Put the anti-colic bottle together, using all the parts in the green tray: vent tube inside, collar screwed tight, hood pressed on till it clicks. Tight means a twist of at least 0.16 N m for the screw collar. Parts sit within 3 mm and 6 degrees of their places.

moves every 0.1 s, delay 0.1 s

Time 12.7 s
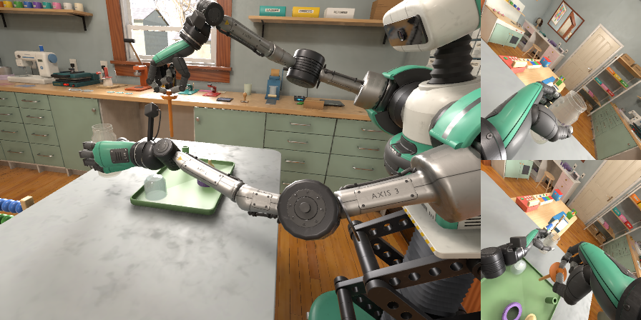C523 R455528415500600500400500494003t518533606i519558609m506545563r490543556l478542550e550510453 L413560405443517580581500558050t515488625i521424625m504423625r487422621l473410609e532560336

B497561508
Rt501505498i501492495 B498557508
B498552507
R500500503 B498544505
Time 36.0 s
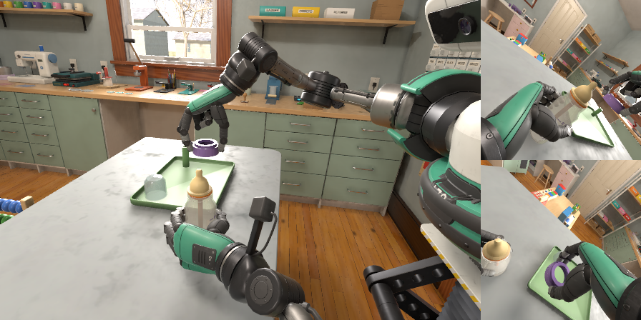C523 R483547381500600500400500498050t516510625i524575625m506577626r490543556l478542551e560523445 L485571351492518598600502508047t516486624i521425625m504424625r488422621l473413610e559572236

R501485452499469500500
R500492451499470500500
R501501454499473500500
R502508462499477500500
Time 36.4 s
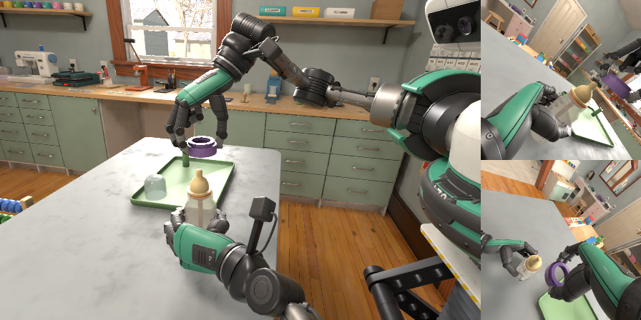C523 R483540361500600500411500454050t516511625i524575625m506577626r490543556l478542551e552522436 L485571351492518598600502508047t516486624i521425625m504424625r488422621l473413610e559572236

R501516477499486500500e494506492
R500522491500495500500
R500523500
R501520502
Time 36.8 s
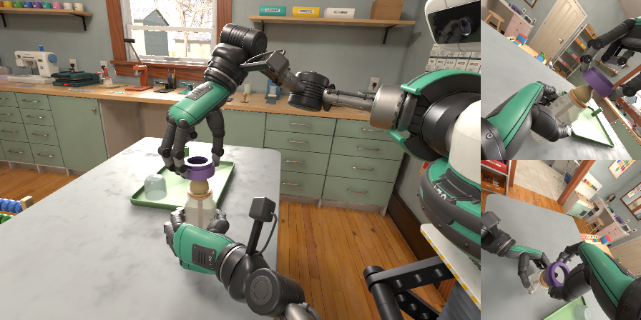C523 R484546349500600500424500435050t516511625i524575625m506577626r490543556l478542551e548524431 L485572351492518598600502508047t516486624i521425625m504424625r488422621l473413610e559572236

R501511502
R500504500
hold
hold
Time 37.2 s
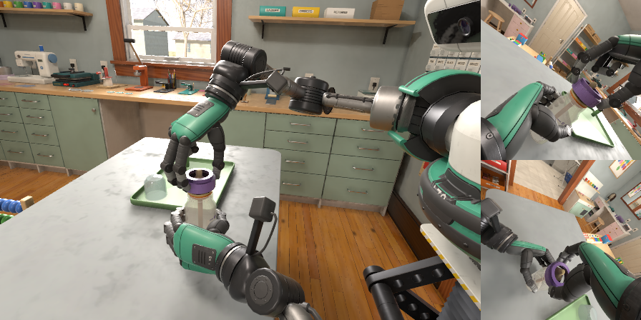C523 R484551350500600500424500435050t516511625i524575625m506577626r490543556l478542551e549527433 L485571351492518598600502508047t516486624i521425625m504424625r488422621l473413610e559572236

R501502499
R502505497
R502506498
R501506499
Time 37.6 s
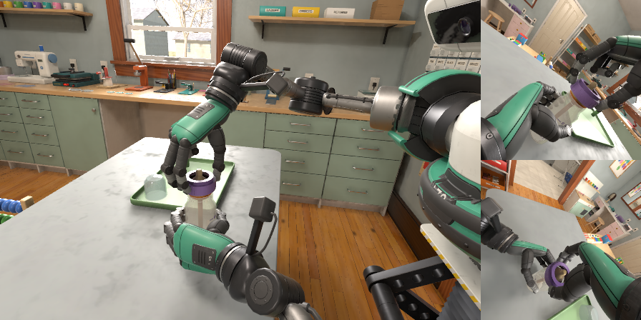C523 R485552349500600500424500435050t516511625i524575625m506577626r490543556l478542551e549527432 L485571351492518598600502508047t516486624i521425625m504424625r488422621l473413610e559572236

R500506500
R499506500
hold
R500501499
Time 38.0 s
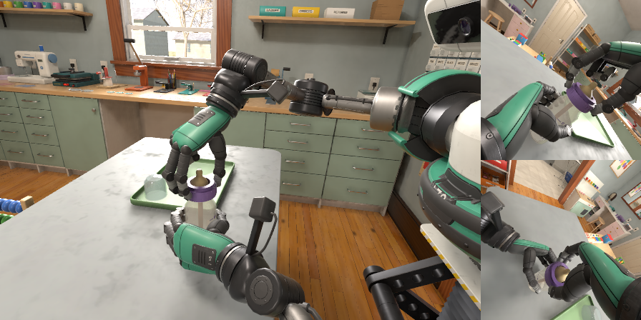C523 R485555349500600500424500435050t516510625i524575625m506577626r490543556l478542551e549528433 L485571351492518598600502508047t516486624i521425625m504424625r488422621l473413610e559572236

hold
hold
R499501500
R499502500500503500500
R499502500500522500500
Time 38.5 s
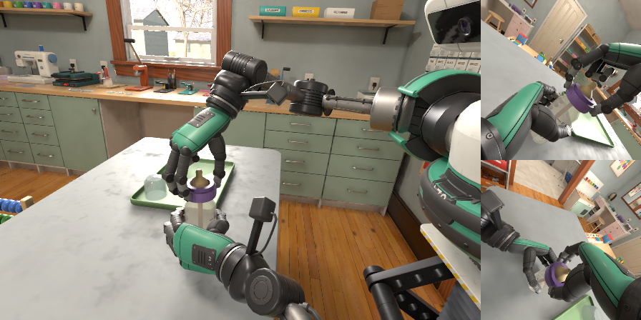C523 R485555349500600500423500436050t516510624i524574625m506576626r490543556l478542551e549528433 L485571351492518598600502508047t516486624i521425625m504424625r488422621l473413610e559572236

R498502500500543499500
R497502500500553500500
R496502501500556500500
R497502502500556500500
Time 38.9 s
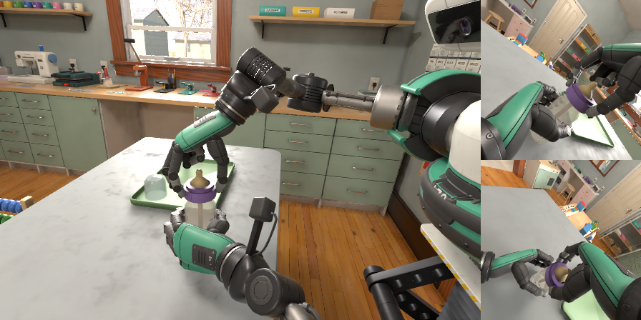C523 R484555349500600499400500492050t514510624i524574625m506576625r490543556l478542551e547525429 L485571351492518598600502508047t515486624i521425625m504424625r488422621l473413610e559572236

R497502502501556500500t504522497e483486458
R498503501501556500500e487473455
R499503501501555499500e492461451
R500503502501555499500e497461449
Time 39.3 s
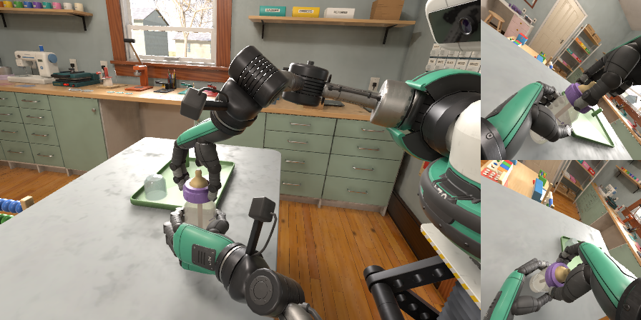C523 R484556350500600499426501567050t515510624i524574625m506576625r490543556l478542551e540517413 L485571351492518598600502508047t516486624i521425625m504424625r488422621l473413610e559572236

R500502503501556500500e499473448
R500503503501556500500e500485448
R499503502501552499500e504489449
R498502501500533500500
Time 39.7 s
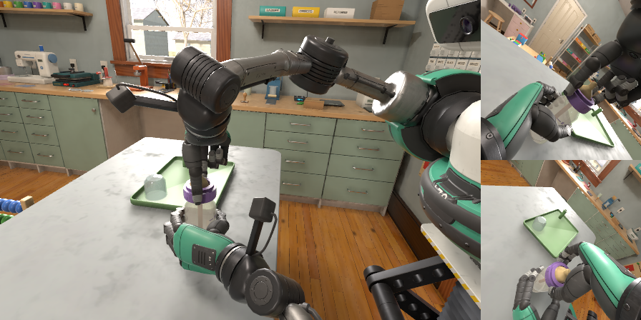C523 R484556351500600500498500600050t515510624i524574625m506576625r490543556l478542551e540504392 L485572351492518598600502508047t516486624i521425625m504424625r488422621l473413610e559572236

Re501497488
hold
Lt499466491r500505500
Rt503517499i499493499m500492498
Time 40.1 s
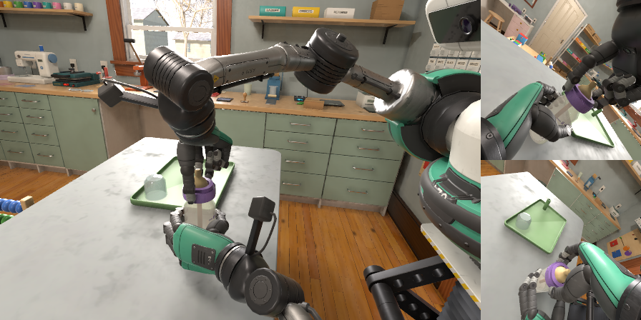C523 R484556351500600500517500599050t515510624i524574625m506576625r490543556l478542551e541502383 L484571351492518598600502508047t516486624i521424625m504424625r488422621l473413610e559572236

R498502500t501506500i500497500m500497500
Rt500499500i500501500m500501500
R498502500500499500500t500499500i500501500m500501500
Rt501498500i500502500m500502500
R500501499500499500500t501498500i500502500m500502500
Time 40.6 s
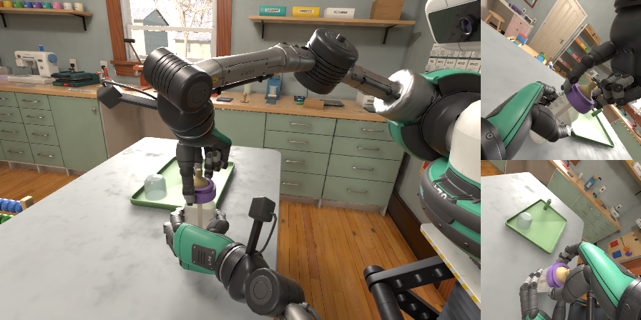C523 R484556351500600500516500599054t514508624i524575625m506578626r490543556l478542551e541502383 L485571351492518598600502508047t515486624i521425625m504424625r488422622l473413610e559572236

R501501499500498500500t500495500i500507500m500507500r500499501l500499501
R502500498500492500500t500491500i500514500m500514499r500499502e498500508
R502500498500484500500t500493500i500514500m500512500r500498506l501498505e497501516
R501500499500469500500t500498500r500499504l501499504
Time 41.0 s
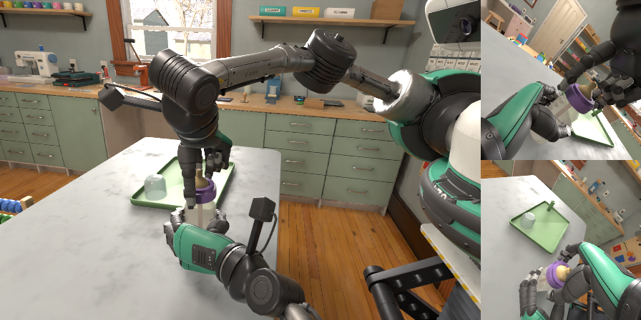C523 R485556350500600500507500600072t515501624i524587626m506589625r490542557l478541552e541502384 L485571351492518598600502508047t515486624i521425625m504424625r488422622l473413610e559572236

R500500499500456500500m500501500r500499506e504489536
R500499500500451500500t500502500r500499505l500499504
R500500500500450500500r500498503l500499504
R500501500500449500500r500500502e510498546
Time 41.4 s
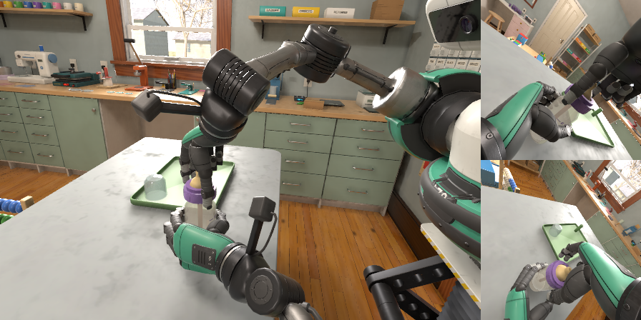C523 R484556350500600500446500584076t515501624i524592625m506592625r490540565l478539557e542499398 L485571351492518598600502508047t515486624i521425625m504424625r488422622l473413610e559572236

R500500500499449499500r500500501
R500500501499450499500
R500499501499450500500
R500500501499449500500
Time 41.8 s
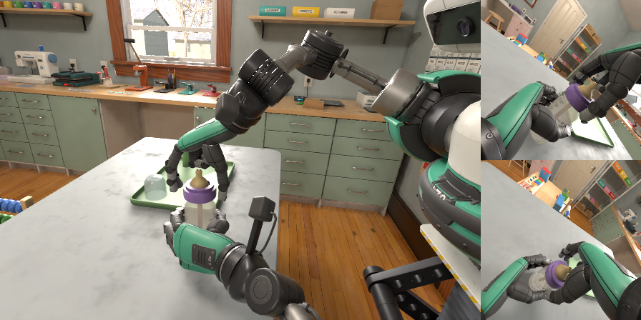C523 R485557350500600500403500524076t515501624i524592625m506592625r490540566l478539559e547499418 L485571351492518598600502508047t515486624i521425625m504424625r488422622l473413610e558572235

R500500501499449500500
R499500501499451500500
R499500501499454500500
R498500501499470500500
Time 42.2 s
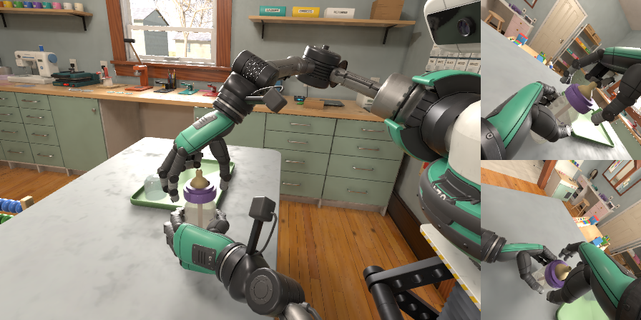C523 R485556350500600501413500451076t515501624i524592625m506592625r490540566l478539559e552507432 L485571351492518598600502508047t515486624i521425625m504424625r488422622l473413610e558572235

hold
hold
hold
hold
hold
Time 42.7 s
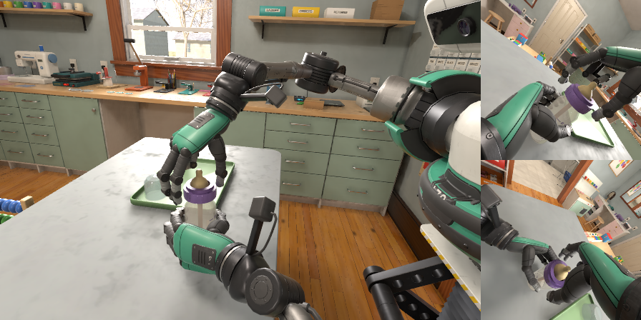C523 R485556350500600500423500437076t515501624i524592625m506592625r490540566l478539559e553511435 L485571351492518598600502508047t515486624i521425625m504424625r488422622l473413610e558572236

R500501500
hold
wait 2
R500500501500499500500t500505500i500495500m500495500
hold
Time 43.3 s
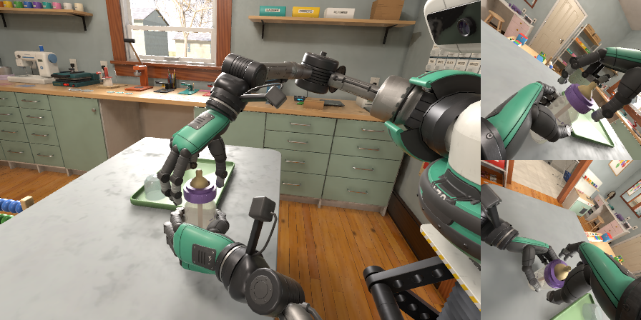C523 R485557350500600500423500437076t515501624i524592625m506592625r490540566l478539559e553511435 L485571351492518598600502508047t515486624i521425625m504424625r488422622l473413610e558572236

Rt500505500i500495500m500495500 Lt500466492m501515495
Rt500505500i500495500m500495500
Rt500505500i500495500m500495500
Rt500505500i500495500m500495500
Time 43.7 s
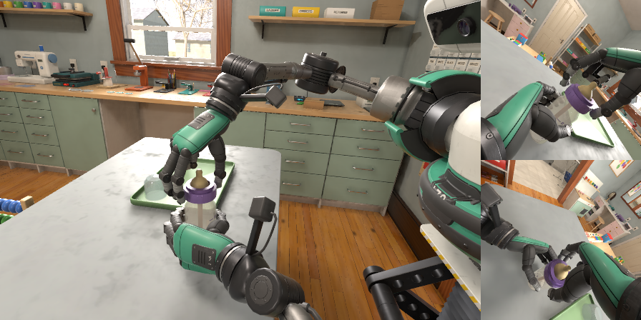C523 R485557350500600500423500436064t515507624i524586625m506586625r490540566l478539559e553511435 L485572351492518598600502508047t515486624i521425625m504424625r488422622l473413610e558572236

Rt500504500i500495500m500495500
Rt500499500i500495500m500495500
Rt500499500i500495500m500495500
Rt500501500i500499500m501500500
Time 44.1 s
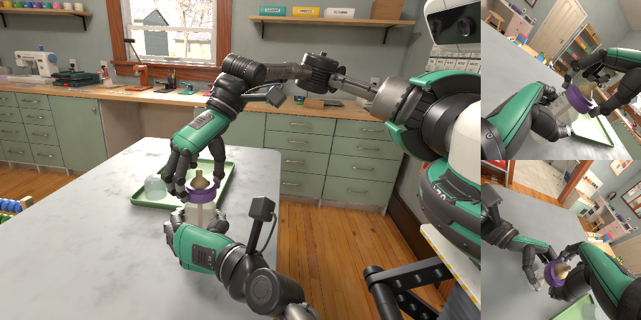C523 R485557350500600500423500436055t515509624i524579625m506579625r490540566l478539559e553511435 L485572351492518598600502508047t515486624i521425625m505424625r488422622l473413610e558572236

Rt501510500i500498500m500498500r500500499
R500500500t501518498i499494499m500494498r500500497l501500498
Rt501522497i499490499m500491498
Rr500500497l501501497
R499500499500501500500t501521497i499488499m500489498r500500497
R499500499500502500500r500500497l501500498
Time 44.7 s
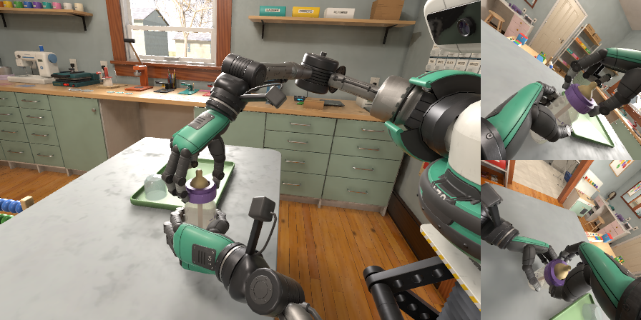C523 R485557350500600500423500436051t515512624i524579625m506578625r490540563l479539557e553511435 L485572351492518598600502508047t515486624i521425625m505424625r488422622l473413610e558572236

R500500500500512500500t501522497r500500497l500500498 L500503500
R500500500500530500500i499490498r500500497l500500498e500482492
R500501500500544500500
R500501500500551500500t503522496r500501498l500501498
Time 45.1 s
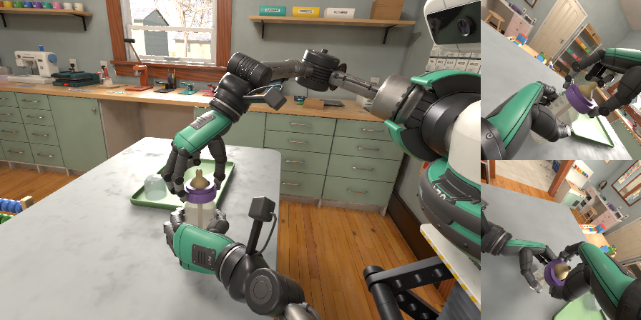C523 R485557350500600500411500454051t514512624i524578626m506577625r491540559l479540554e553508433 L485572351492518598600502508047t515486624i521425625m505424625r488422622l473413610e559572236

R500501500501553500500
R499500500501554500500e485482457
R499500499501554500500t504522497r499501499l500501499 Lt501465492m500514496r500506499
R500500499501555500500
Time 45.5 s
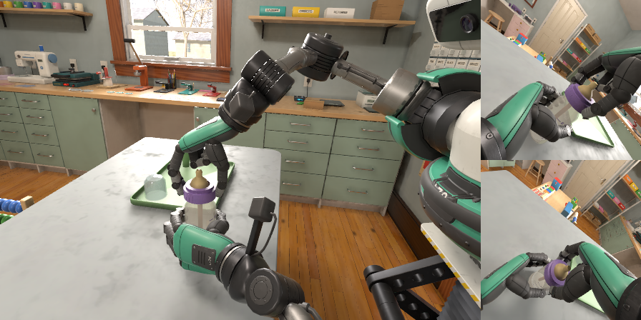C523 R485557351500600499404500529051t514512624i524578625m506577625r491541557l479541552e548500420 L485572351492518598600502508047t515486624i521425625m505424625r488422622l473413610e559572236

R500500499501555500500
R500500499500554499500t505523497i498490499r500502499e488506450
R499500498500554499500
R500501499501554499500
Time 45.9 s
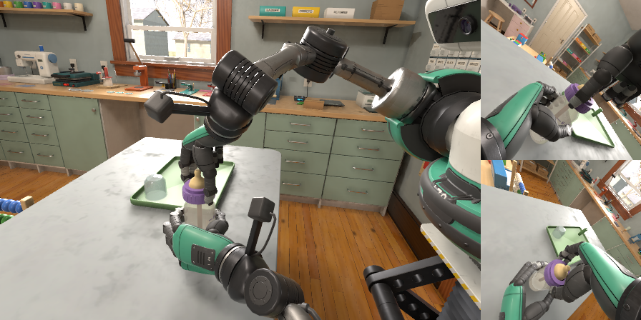C523 R485557351500600499455500589051t514512624i524578625m506577625r490542556l478542551e542500400 L484572351492518598600502508047t516486624i521425625m505424625r488423622l473413610e559572236

R500501499501547499500e499507457
R500500500500528500500
hold
hold
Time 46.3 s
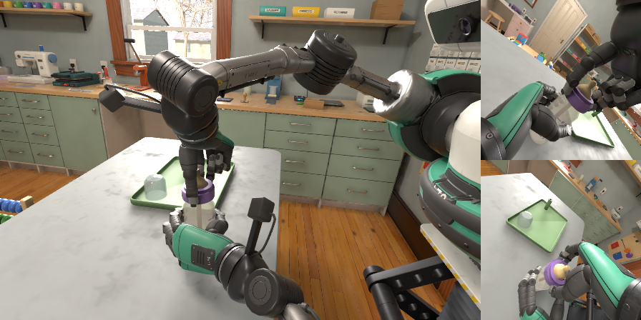C523 R485557350500600501516500599051t515512624i524579626m506578625r490543556l478542551e541503383 L484572351492518598600502508047t516486624i521424625m504424625r488423622l473413610e558572236

hold
Rt502514498i499493499m500493498 Lt498466491i499521495
R499501499t501503500i500498500m500498500
R499501499499498500500t500499500i500501500m500501500
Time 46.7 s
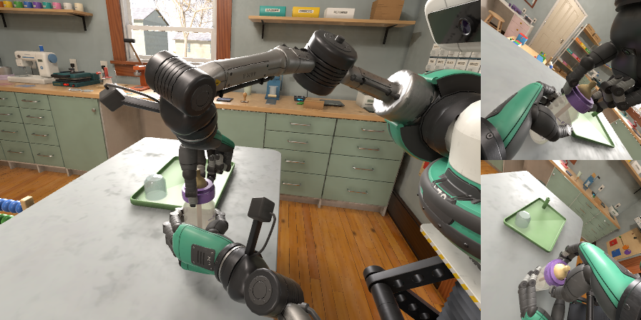C523 R485557350500600500518500598051t515512624i524579626m506578625r490543556l478542551e541503383 L484572351492518598600502508047t516486624i521424625m504424625r487423622l473413610e558572236

Rt500499500i500501500m500501500
R499500500500498499500t500498500i500502500m500502500
R499501500500497499500t500498500i500502500m500502500
R499501500500492500500t501494500i500507500m501507500r500499502l500499502
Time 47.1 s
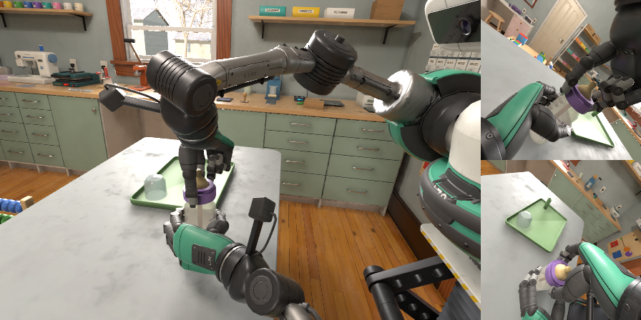C523 R485557350500600500515500599056t514510624i524581626m505581626r490543556l478542551e541503383 L485572351492518598600502508047t515486624i521425625m504424625r487423622l473413610e559572236

R499500500500484500500t501490500i500511500m501514499r500497503l500499504e498500515
R500499500500469500500t500493500m501511500r500499505l500499503
R500500500499456500500t500497500m500505500r500499503l501498503e503491539
R500498500499450500500l501498503
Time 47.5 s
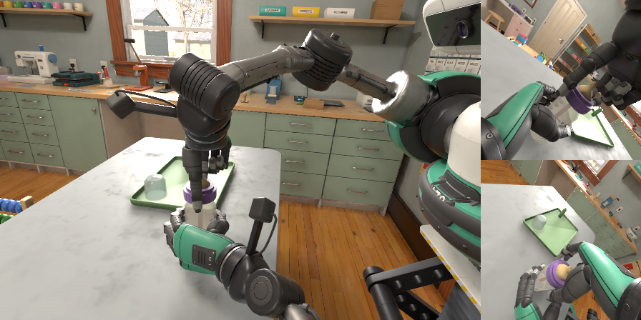C523 R485557350500600500480500598076t515501624i524592626m506593625r490541560l478540555e541502390 L485572351492518598600502508047t515486624i521425625m504424625r487423622l473413610e558573235

R501499501500449500500m500499500r500500502l501499503
R501501501500449500500r500500502
R500500500500449500500r500500502l500500502e512504548
R500500500500449500500r500500502
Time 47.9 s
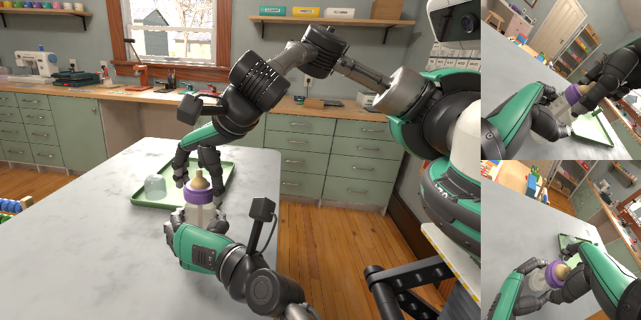C523 R485557350500600500418500557076t515501624i524592626m506593625r490541563l479539558e545498408 L485572351492518598600502508047t515486624i521425625m504424625r487423622l473413610e559572236

R500501500500449500500r500500502
R500500500499449499500r500500502
R499501501499449499500
R499501501499450500500
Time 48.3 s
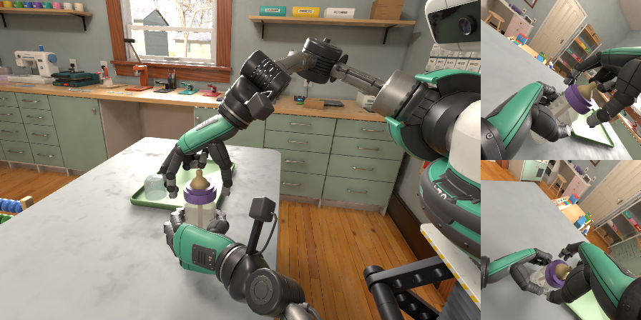C523 R485557350500600501401501484076t515501624i524592626m506593625r490541565l479538559e550503427 L485572351492518598600502508047t515486624i521425625m504424625r487423622l473413610e559572236

R499500501499454500500
R498500501499470500500
hold
hold
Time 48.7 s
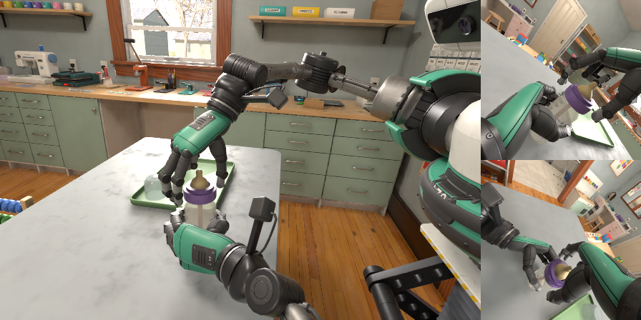C523 R485557350499600501424500435076t515501624i524592626m506593625r490541565l479539559e553511435 L485572351492518598600502508047t515486624i521425625m504424625r487423622l473413610e559572236

R500500500499500499500 Lt501465492
hold
hold
Rt500502500i500499500m500498500
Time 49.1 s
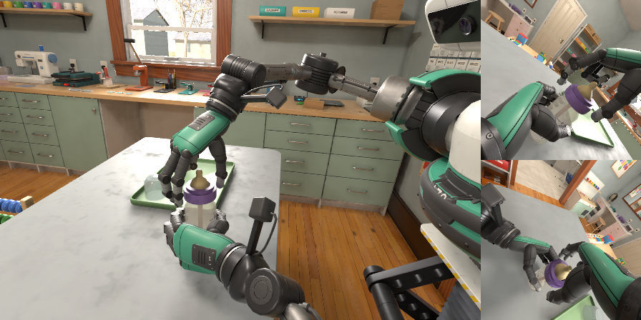C523 R485557350500600500424500435076t515501624i524592626m506593625r490541565l479539559e553512435 L485572351492518598600502508047t515486624i521425625m504424625r487423622l473413610e559572236

Rt500505500i500496500m500495500
Rt500505500
Rt500505500i500496500m500495500
Rt500505500i500496500m500495500
Rt500505500i500496500m500495500
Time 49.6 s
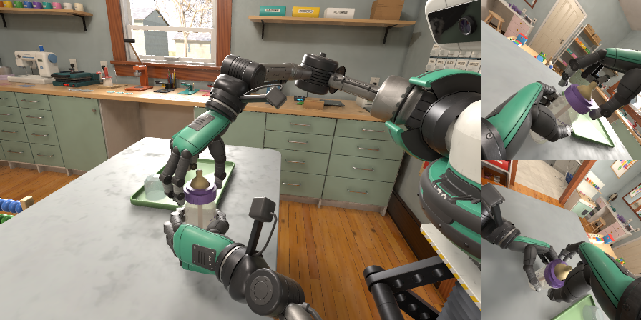C523 R485557350500600500424500435065t515507624i524587626m506587626r490541565l479539559e553512435 L485572351492518598600502508047t515486624i521425625m504424625r487423622l473413610e559572236

Rt500504500i500496500m500495500
Rt500504500i500496500m500495500
Rt500499500i500496500m500495500
Rt500499500i500495500m500495500
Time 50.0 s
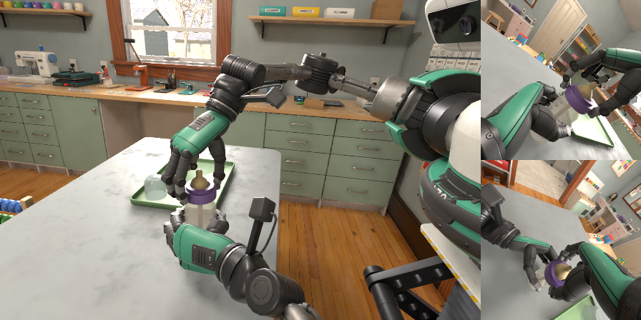C523 R485557350500600500424500435055t515510624i524581626m506580626r490541565l479539559e553512435 L485572351492518598600502508047t515486624i521425625m504424625r487423622l473413610e559572236

Ri500495500m500499500
R500500500500502500500i500495500
R500500500500505500500t500505500i500499500m500497499e501494499
R500500501500520500500t501513499i499495499m500493498r500500498l500501499
R500500501500538500500t501520498i499491499m500490498r500500497l501500497
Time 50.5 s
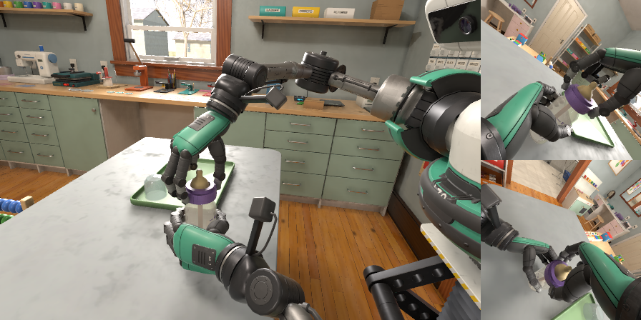C523 R485557350500600500420500440054t515510624i524578626m506579625r490541565l479539559e553511435 L485572351492518598600502508047t515486624i521425625m504424625r487423622l473413610e559572236

R501500500500549500500t501521497i499490498m500489497l501501497
R500500500500553500500t501521497i499488498m499487497r500500497
R499500500501555500500r500500497l501501498
R499500500501555500500t502521497l500500498e484484453
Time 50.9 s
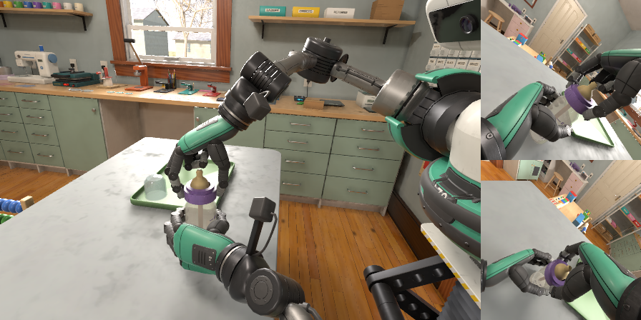C523 R485557350500600499400500508051t515512624i524577625m506578625r490541562l479540556e550503427 L485572351492518598600502508047t515486624i521425625m504424625r487423622l473413610e559572236

R500500500501555500500m500488497r500500497l500500498
R500500500501555500500
R500500499501554499500i499490499m500489498r500501497l500501498
R500500499500554499500e490507451
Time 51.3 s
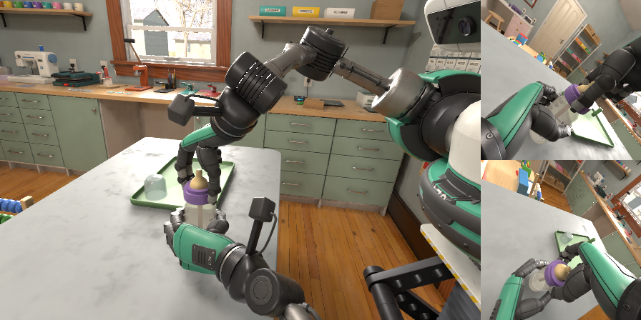C523 R485557351499600500437500578051t514511624i524577625m506577625r490541559l479540553e544499407 L485572351492518598600502508047t515486624i521425625m504424625r487423622l473413610e559572236

R500500499500555500500e491516454
R501501499501554499500t503522497m500489497r499501499l500501499e495512452
R501501499500538499500e500500463
R500500498499517500500
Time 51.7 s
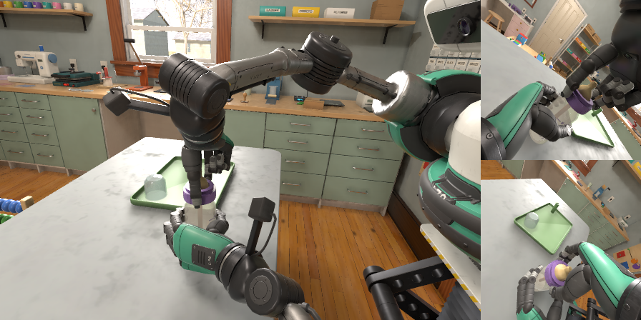C523 R485557351500600501510499599051t513511624i524577626m506577626r490542557l478541552e541503387 L484572351492518598600502508047t516486624i521425625m504424625r487423622l473413610e558572236

hold
hold
R499500499500499500500t504520497i499491498m500490497r500501499
R499500499500498500500t502509499i499496499m500495499
